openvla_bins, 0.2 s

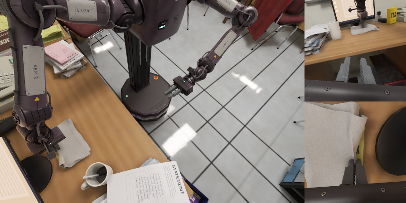R -431 209 634, -18 57 80, -68 51 -52, 3. L 85 -35 745, -82 54 -19, -53 -61 59, 19. Camera 712, 6 -48 -88

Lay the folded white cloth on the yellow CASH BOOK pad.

128 126 125 128 128 128 82 128 128 128 128 128 128 45
